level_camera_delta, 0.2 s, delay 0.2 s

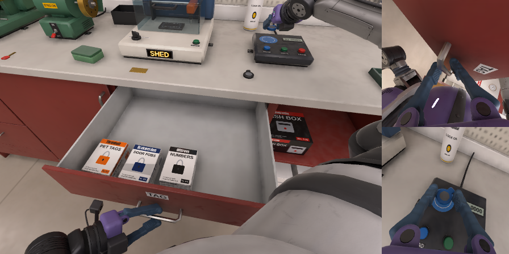R 304 243 737, -1 56 83, 100 0 1, 34. L -90 487 144, 76 43 48, 11 -82 56, 20. Camera 525, 0 74 67, 100 0 0

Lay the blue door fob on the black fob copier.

R503506506501501500467 L500500500
